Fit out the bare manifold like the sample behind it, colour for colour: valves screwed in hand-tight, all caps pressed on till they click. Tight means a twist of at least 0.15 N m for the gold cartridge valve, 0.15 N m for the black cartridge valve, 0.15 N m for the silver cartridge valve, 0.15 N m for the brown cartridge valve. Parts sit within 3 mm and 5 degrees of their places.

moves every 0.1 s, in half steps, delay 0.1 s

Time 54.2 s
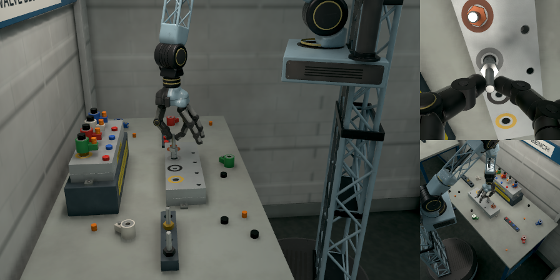C523 R471637574501600499598499481007t500484675i530595676m500514677r470599675e499460605

R500510500501500502500
R498510501
R500510500
R500508500
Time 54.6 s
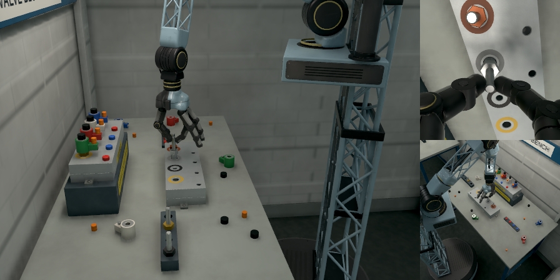C523 R471640574500600499598500481007t500484675i530595676m500514677r470599675e498461603

R501508502
R501510502
R502510501
R502510501
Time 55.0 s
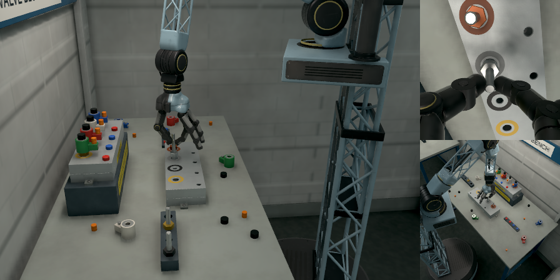C523 R471642574500600499598500481007t500484675i530595676m500514677r470599675e497463601

R502508499
R502508499
R501498502
hold
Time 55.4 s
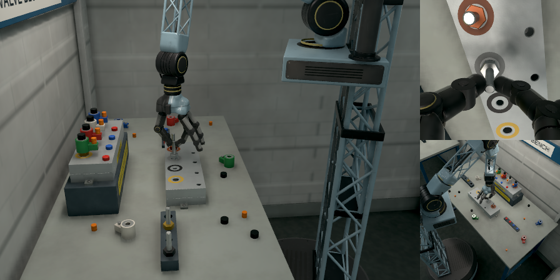C523 R472643574500600499598500481007t500484675i530595676m500514677r470599675e496464600

hold
hold
hold
hold
R502500499500508500500t500518491m500473486r500501499
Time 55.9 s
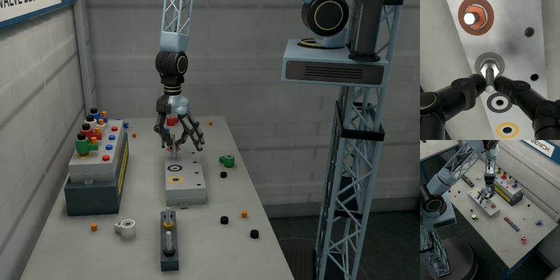C523 R472643574500600499598500481007t500483675i530595676m500514677r470599675e496464601

R502500499502524499500t500520491m500471485
R502500499502562499500m500470485r500500499
R502500499500600500500r500498501
R502500499501618502500t500520491r500497501
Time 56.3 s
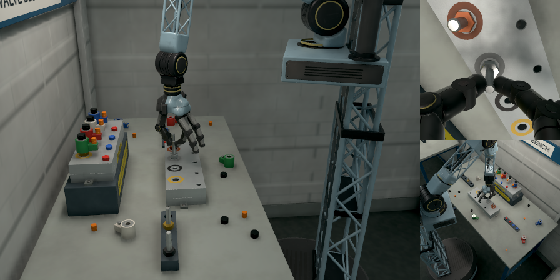C523 R472643574500600500588500452006t500484675i530595676m500513677r470599674e497463597

R500500500500620500500r500496502
R500500500500618500500
R500498500500618500500
R500498500500618500500
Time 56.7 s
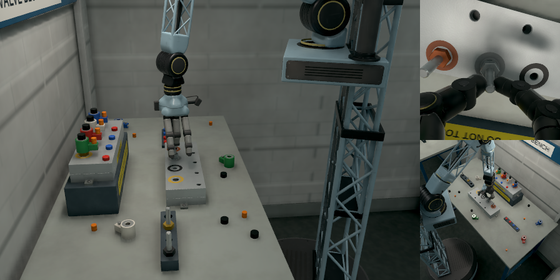C523 R472643574500600500519500402006t500484675i530595676m500514677r470595676e498462588

R500500500500618500500
R498500501500618500500
R498500501500618500500
R499500502500618500500
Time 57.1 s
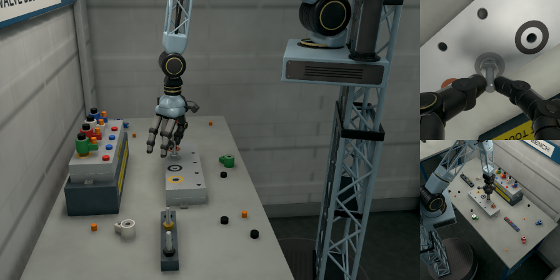C523 R471643574500600500437500423006t500484675i530595676m500514677r470595676e499462581

R499500502500618500500
R499500502500618500500
R499498502500618500500e509504456
R501498502500618500500
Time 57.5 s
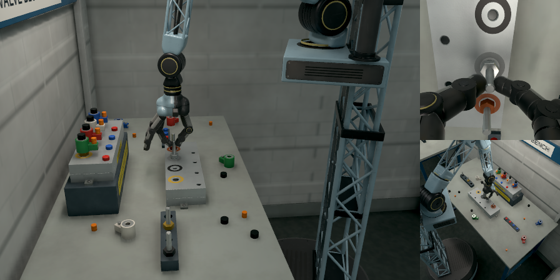C523 R471643574500600500400500499006t500484675i530595676m500514677r470595676e501462575

R501500502500618500500
R501500504500618500500
R501500504500618500500
R501500504500616500500
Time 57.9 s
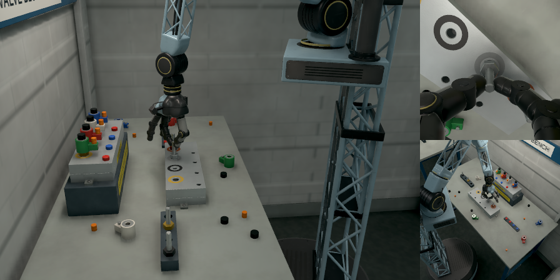C523 R471643574500600500435500576006t500484675i530595676m500513677r470595676e503463565

R503500503500612500500
R503500503500606500500
R502500501499602498500
R502500501499598498500e518522435
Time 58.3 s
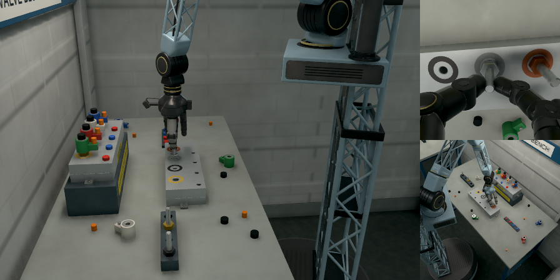C523 R471643574499600500511500599006t500484675i530595676m500513677r470595676e506465554

R502500501500594500500
R502500501502590499500
R502500501500588500500
R502500501500588500500
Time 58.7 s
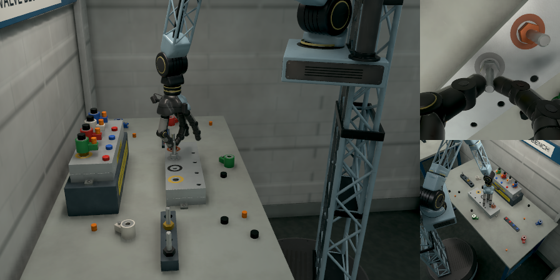C523 R471643574500600500572500569006t500484675i530595676m500513677r470595676e509469543

R502500501500588500500e514520459
R502500499500588500500
R502500499500588500500
R502502499500572500500t500511496m500485494
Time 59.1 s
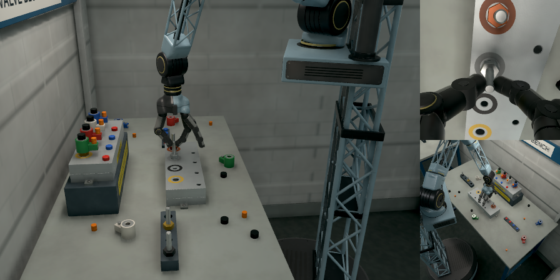C523 R472643574500600500599500511006t500484675i530595676m500513677r470595676e512473535

R502500499500542500500t500499500m500499500
R502500499500518500500m500501500
hold
Rt500500499m500501499
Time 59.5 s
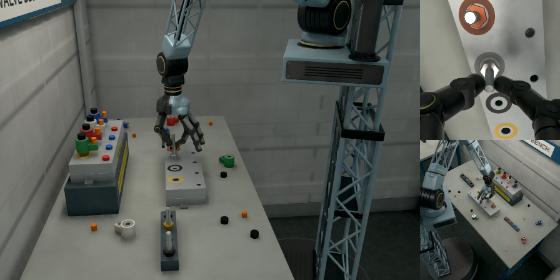C523 R472643574499600500599500483010t500482676i530595676m500515678r470595676e513474532

Rt500499500
Rt500497500m500504500
Rt500496499m500503500
R500500500500498500500
R500500500500490500500t500499500i500509496m500502500r500508496e502502493
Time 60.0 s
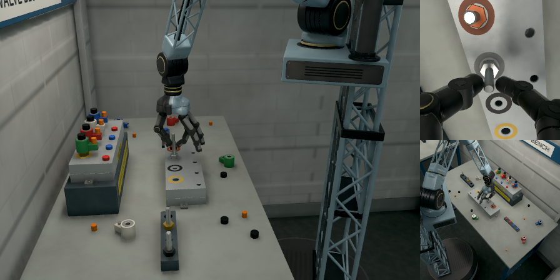C523 R472643574500600500599500483015t500479676i530595676m500518677r470595676e513474532

R501498502500478500500i500517491r500517491e500500500
R501498502500452500500t500500501i500517490m500502501r500519489
R501498502500428500500i500516489r500516489
R501500502500414500500i500515489r500512491
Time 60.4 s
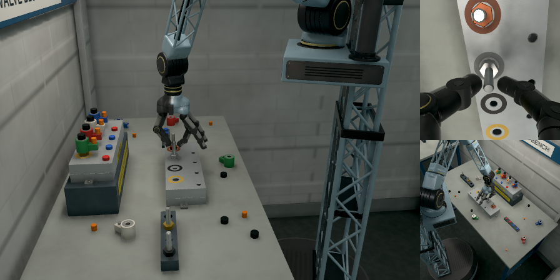C523 R472643574500600500600500501018t500478675i530609669m500520677r470609669e512474533

R500498500500412500500r500511491
R499498498500412500500i500507494e491484529
R498498501500410500500
R500500500500408500500r500502498
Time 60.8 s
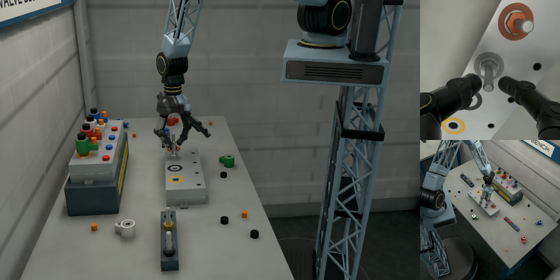C523 R472643574500600500579500561020t500478676i530623658m500521678r470623659e510470540

R499500502500406500500
R501500502500404500500
R500500500500400500500e486484549
R500498500500396500500
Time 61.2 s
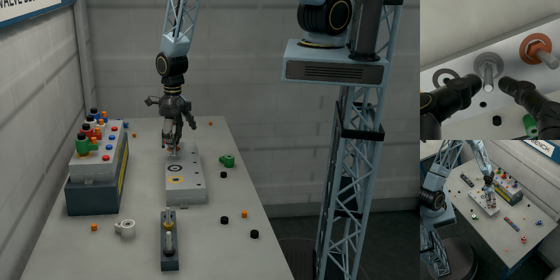C523 R472643575500600500522500598020t500478676i530624657m500521678r470624657e507467549

R500500500500392500500
R498498501500390500500
R498498501499386498500
R500498500499386498500
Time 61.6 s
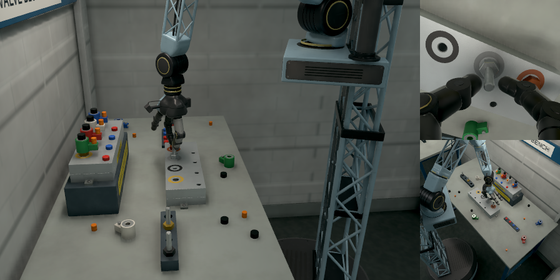C523 R471643575500600501446499584020t500478676i530624657m500521678r470625657e504464560

R502500499500386500500
R500500500498386501500
R500500500500384500500
R500500500500384500500
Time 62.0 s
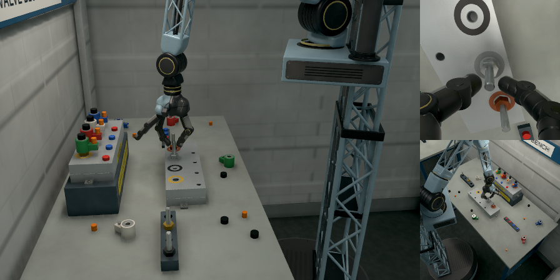C523 R471643574500600500401500515020t500478676i530624657m500521678r470625657e502462571

R502500499500386500500
R502500499499386498500
R502500499499386498500
R501500502500386500500
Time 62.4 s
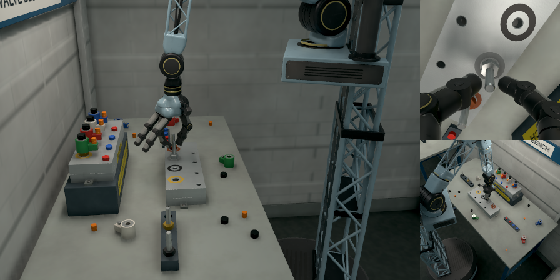C523 R471643574500600500424500435020t500478676i530624657m500521678r470625657e500462578

R501500502500386500500
R501500502500384500500e494502526
R500500500500384500500
R500500500500386500500
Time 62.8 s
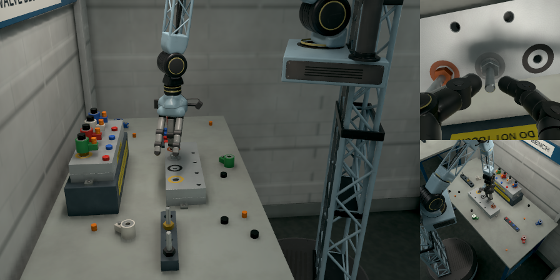C523 R472643574500600500500500400020t500478676i530624657m500521678r470625657e499462584

R500500500500386500500
R501500502500386500500
R501500502500386500500
R501500502500386500500
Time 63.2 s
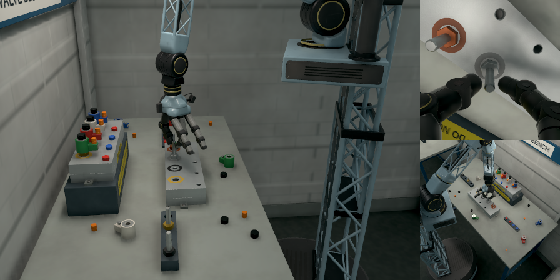C523 R472643574500600500575500434020t500478676i530624657m500521678r470625657e498462592

R501500502500388500500t500501500m500499500e493510552
R500500500500418500500t500504500m500495500
R500500500500458500500t500505500
R500500500498486501500t500505500m500495500
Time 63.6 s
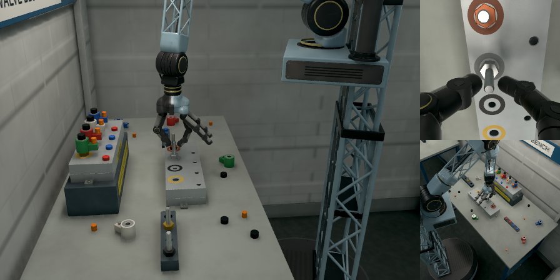C523 R472643574500600500600500504018t500478676i530624657m500520678r470625657e496464602

R500500500t500505500m500495500
Rt500499500m500495500
Rt500502499m500496498
Rt500511496i500496503m500484493r500495504
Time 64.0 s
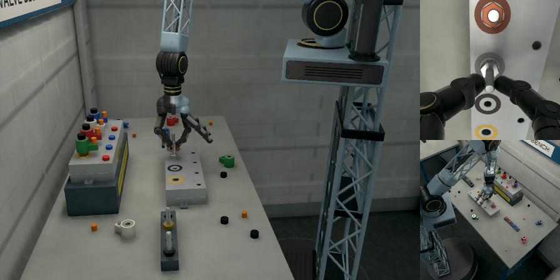C523 R472643574500600499599500511010t500482676i530624657m500515679r470625657e496464603

Rt500519491i500494505m500474486r500493506
Rt500522489i500492506m500469483r500493506
Rt500521490i500492506r500492506
Ri500492506r500492506
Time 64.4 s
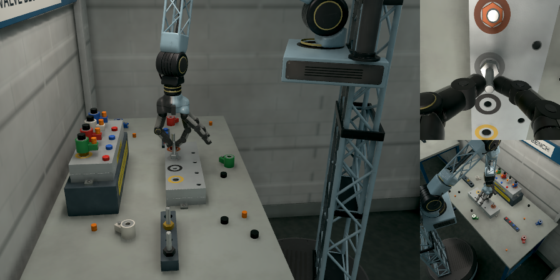C523 R472643574500600499599500510006t500483675i530619661m500513677r470619662e496465603

Ri500492505r500492506
Ri500492505r500492505
Ri500492505r500492505
R501498498500504500500i500493504r500492505
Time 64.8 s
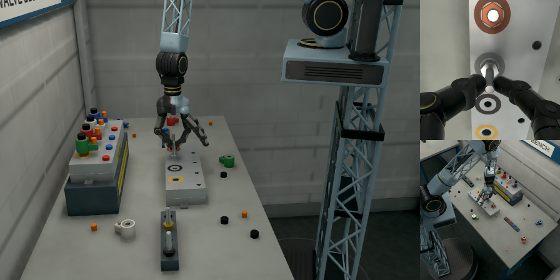C523 R472643574500600499599500510006t500484675i530609668m500513677r470610668e496465603

R501498498500512500500i500494504r500492505
R501496498500534500500i500494504r500492504
R501496498500572500500i500494503r500495502
R501498498500604500500i500493504r500497501
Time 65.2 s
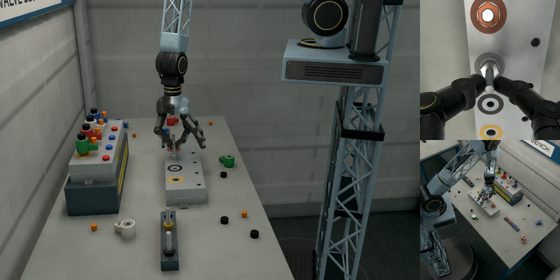C523 R472643574500600500600500499006t500484675i530602672m500513677r470600674e496464602

R501496498500616500500r500497501
R499496498500618500500
R499498498502618499500
R499496498502618499500
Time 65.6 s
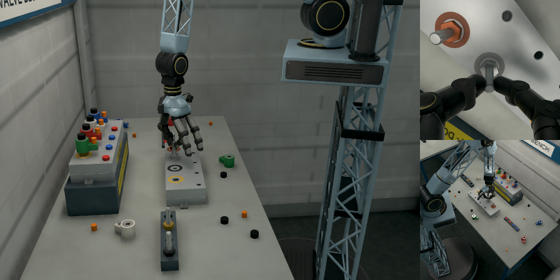C523 R472643574500600499569500428006t500484675i530596676m500513677r470596676e497463592

R499496498500616500500
R499496498501616502500
R499496498500616500500
R499496498500616500500
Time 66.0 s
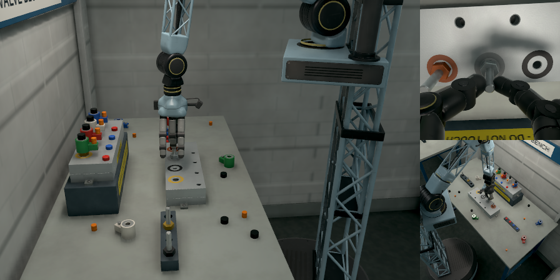C523 R471643574500600500491500400006t500484675i530595676m500513677r470595676e499462584

R499496498500616500500
R499496498500616500500
R500496500500616500500e510498458
R500496500500616500500
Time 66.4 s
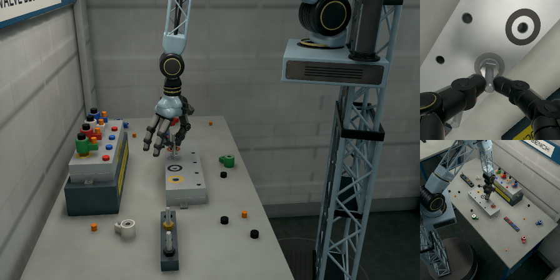C523 R471644574500600500418500442006t500483675i530595676m500513677r470595676e500462578

R500496500500618500500
R500496500500616500500
R501496502500614500500
R502498499500616500500
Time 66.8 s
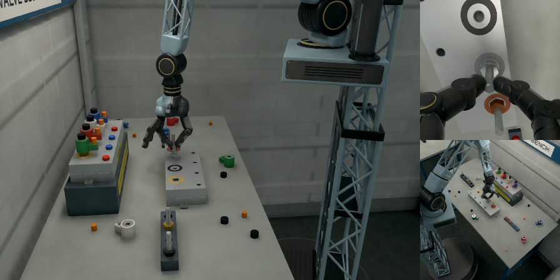C523 R471644574500600500403500523006t500483675i530595676m500513677r470595676e501463570

R502498499500616500500
R502496499500614500500
R502498501500612500500
R502498501500610500500
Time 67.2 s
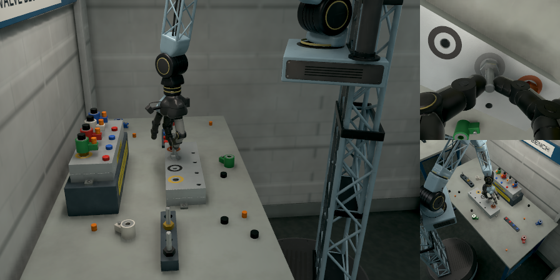C523 R471644574500600500454500589006t500484675i530595676m500513677r470595676e504464560

R502498499500604500500
R504498499500598500500
R504496499500594500500
R504498499499592498500e520520443
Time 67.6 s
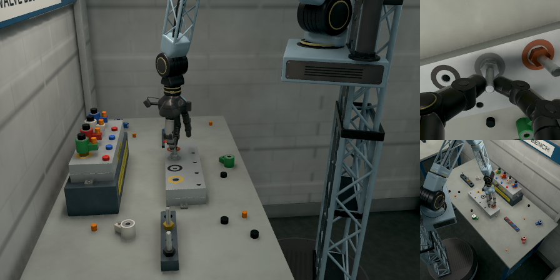C523 R471644574500600500529500596006t500484675i530595676m500513677r470595676e507467548

R504498499499592498500
R504498499500590500500
R504498499500588500500
R503496497500588500500e517516461
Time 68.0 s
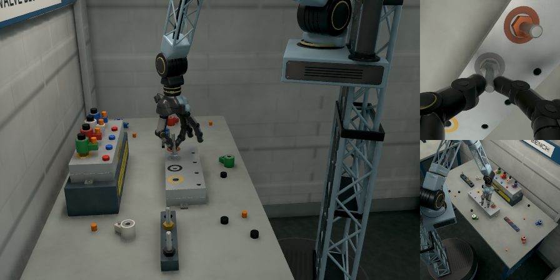C523 R471644574500600500583500556006t500484675i530595676m500513677r470595676e510471539

R503496497500586500500
R503496497500580500500t500516493m500476488
R501498498500556500500t500505498m500492497
R501498498500528500500t500499500m500501500
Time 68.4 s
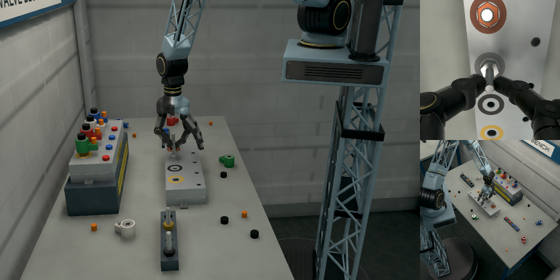C523 R472644574500600500600500496006t500483675i530595676m500513677r470595676e512475532

R501498498500510500500
hold
Rt500500499m500500499
Rt500498500m500502500
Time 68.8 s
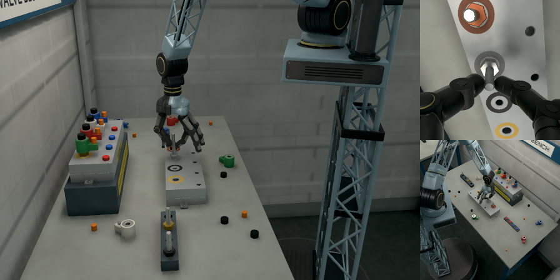C523 R472643574500600500598500482011t500481676i530595676m500515678r470595676e513475531

Rt500496500m500504500
Rt500496500
R501498502t500498500i500504498r500504498
Ri500516491m500502500r500515492e502504493
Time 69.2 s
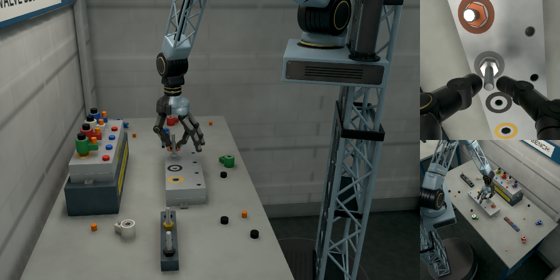C523 R472643574500600500599500483017t500478676i530595676m500519678r470595676e513475531

Ri500517491r500520488
Ri500516490r500519488
Ri500514490r500516489
hold
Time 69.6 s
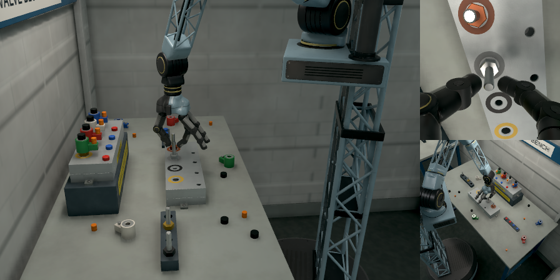C523 R472643574500600500599500483019t500478676i530613667m500520678r470615664e513475530

R502500501500494500500i500509492r500506495
R502500501500484500500r500502498
R501500502500464500500i500504497
R501498502500440500500r500504496
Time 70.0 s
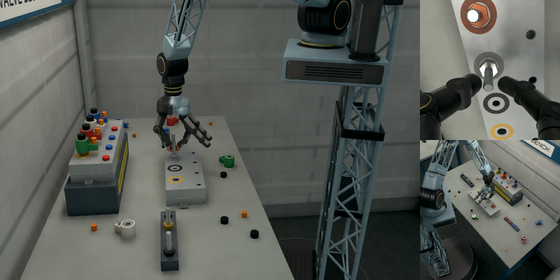C523 R472643574500600500600500491019t500478676i530620661m500520678r470621660e513475531

R501500502500422500500
R500500500500414500500i500502498e492486525
R498500501500412500500r500503497
R500498500500412500500
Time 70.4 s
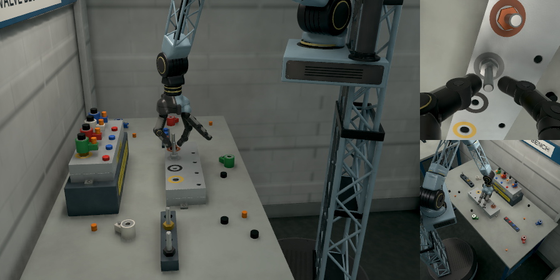C523 R472643574500600500588500547019t500478676i530624657m500520678r470621660e511472536

R501498502500412500500
R501498502500410500500
R500500500500406500500r500503497e486484543
R500500500500402500500
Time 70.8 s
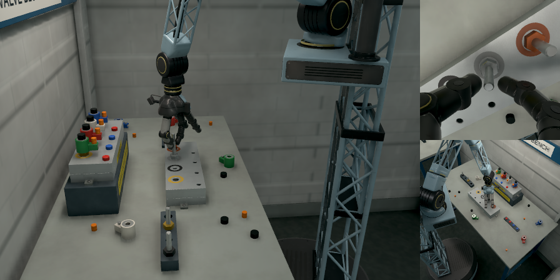C523 R472643574500600500541500591019t500478676i530625657m500520678r470620661e509468544

R500500500500400500500
R500498500500396500500r500503497
R500500500499392498500
R500500500499388498500r500503497
